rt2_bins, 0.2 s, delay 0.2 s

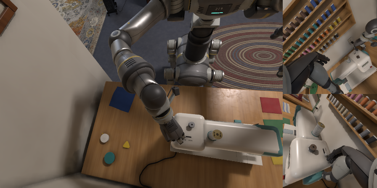R 742 -148 285, 0 0 -100, 77 64 0, 31, tips 12 17 104, 20 61 105, 6 61 105, -8 33 55, -18 32 50. L 585 48 547, 0 0 -100, -100 0 0, 81, tips 13 10 103, 18 -89 104, 3 -89 105, -11 -90 102, -24 -88 86. Camera 812 -173 828, -35 -21 -91, -15 98 -16

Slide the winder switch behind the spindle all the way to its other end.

0 128 134 128 128 128 128 155 128 128 128 128 128 128 128 128 128 128 128 128 128 128 128 128 128 128 128 128 128 0 128 128 128 128 128 128 128 128 128 128 128 128 128 128 128
